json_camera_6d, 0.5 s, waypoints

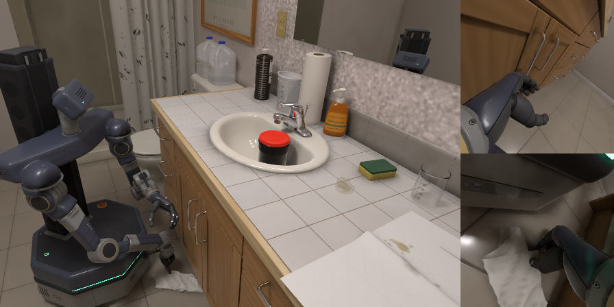R -312 593 1596, 27 94 23, -45 -9 89, 7, tips 15 32 125, 15 64 125, 6 43 74, -10 40 66, -21 39 59. L -272 280 1243, -3 84 -54, -100 -4 -1, 60, tips 15 -9 124, 21 -84 125, 4 -84 125, -12 -85 122, -27 -87 109. Camera 1324, 3 -87 -49
{"right": {"position": [-0.312, 0.593, 1.596], "rotation": [-0.851, 0.343, -0.398, -0.451, -0.088, 0.888], "gripper": 0.007, "thumb": [0.015, 0.032, 0.125], "index": [0.015, 0.064, 0.125], "middle": [0.006, 0.043, 0.074], "ring": [-0.010, 0.040, 0.066], "little": [-0.021, 0.039, 0.059]}, "left": {"position": [-0.272, 0.280, 1.243], "rotation": [0.027, -0.544, -0.839, -0.999, -0.036, -0.009], "gripper": 0.060, "thumb": [0.015, -0.009, 0.124], "index": [0.021, -0.084, 0.125], "middle": [0.004, -0.084, 0.125], "ring": [-0.012, -0.085, 0.122], "little": [-0.027, -0.087, 0.109]}}

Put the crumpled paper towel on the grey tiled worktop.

{"right": {"position": [-0.312, 0.597, 1.594], "rotation": [-0.851, 0.341, -0.400, -0.450, -0.079, 0.889], "gripper": 0.000, "thumb": [0.015, 0.041, 0.125], "index": [0.016, 0.056, 0.125], "middle": [0.006, 0.043, 0.075], "ring": [-0.010, 0.040, 0.067], "little": [-0.021, 0.039, 0.059]}, "left": {"position": [-0.272, 0.280, 1.243], "rotation": [0.027, -0.544, -0.839, -0.999, -0.036, -0.009], "gripper": 0.060, "thumb": [0.015, -0.009, 0.124], "index": [0.021, -0.083, 0.126], "middle": [0.004, -0.085, 0.125], "ring": [-0.012, -0.085, 0.122], "little": [-0.027, -0.087, 0.109]}}
